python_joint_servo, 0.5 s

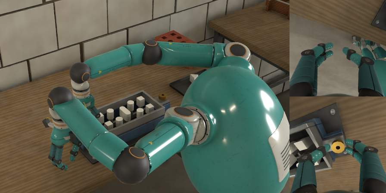R joints 125 -1 -72 45 -86 94 -159, 466 213 944, 0 0 -100, 62 78 0, 38, tips 0 -28 145, 12 27 146, -12 28 146. L joints 115 121 -79 116 -69 98 -77, 347 459 1029, -1 0 -100, -15 -99 0, 24, tips 0 21 146, 12 -20 146, -12 -20 147. Torso joints 415. Base. Camera -391 1312 2059, 39 -72 -58, -87 -49 2
right.servo_j([2.179, -0.012, -1.252, 0.788, -1.499, 1.635, -2.775])
right.gripper.move(0.038)
right.move_thumb(0.000, -0.028, 0.145)
right.move_index(0.012, 0.027, 0.146)
right.move_middle(-0.012, 0.028, 0.146)
left.servo_j([2.011, 2.104, -1.384, 2.020, -1.205, 1.708, -1.338])
left.gripper.move(0.024)
left.move_thumb(0.000, 0.021, 0.146)
left.move_index(0.012, -0.020, 0.146)
left.move_middle(-0.012, -0.020, 0.147)
torso.move(0.415)
base.move(0.000, 0.000, 0.000)

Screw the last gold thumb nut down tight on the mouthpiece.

right.servo_j([2.178, -0.010, -1.252, 0.791, -1.499, 1.635, -2.771])
right.gripper.move(0.027)
right.move_thumb(0.000, -0.026, 0.145)
right.move_index(0.012, 0.018, 0.146)
right.move_middle(-0.012, 0.018, 0.146)
left.move_thumb(0.000, 0.021, 0.145)
left.move_index(0.012, -0.021, 0.146)
left.move_middle(-0.012, -0.021, 0.146)
